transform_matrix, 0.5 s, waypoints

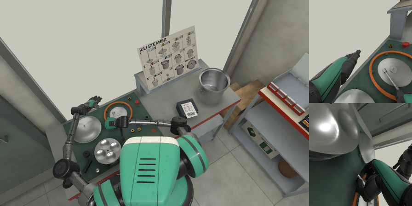R 546 30 20, 38 -19 -91, 45 89 0, 0, tips 18 35 106, 19 54 108, 7 44 66, -10 41 58, -21 40 53. L 671 67 87, -10 -24 -97, -91 42 -1, 28, tips 56 -104 74, 26 -140 101, 4 -154 102, -17 -145 98, -39 -120 89. Base. Camera -116 91 1252, 46 -28 -84, -52 -86 0
right matrix: -0.808 0.454 0.376 0.546 0.413 0.891 -0.188 0.030 -0.420 0.004 -0.907 0.020; gripper: 0.000; thumb: 0.018 0.035 0.106; index: 0.019 0.054 0.108; middle: 0.007 0.044 0.066; ring: -0.010 0.041 0.058; little: -0.021 0.040 0.053
left matrix: -0.406 -0.908 -0.102 0.671 -0.876 0.419 -0.240 0.067 0.261 -0.008 -0.965 0.087; gripper: 0.028; thumb: 0.056 -0.104 0.074; index: 0.026 -0.140 0.101; middle: 0.004 -0.154 0.102; ring: -0.017 -0.145 0.098; little: -0.039 -0.120 0.089
base: 0.000 0.000 0.000

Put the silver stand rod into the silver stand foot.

right matrix: -0.833 0.458 0.311 0.550 0.427 0.889 -0.166 0.028 -0.353 -0.006 -0.936 0.040; thumb: 0.018 0.039 0.104; index: 0.020 0.050 0.106; middle: 0.007 0.045 0.062; ring: -0.010 0.041 0.057; little: -0.021 0.041 0.051
left index: 0.027 -0.143 0.097; middle: 0.005 -0.153 0.102; ring: -0.018 -0.144 0.098; little: -0.040 -0.123 0.085
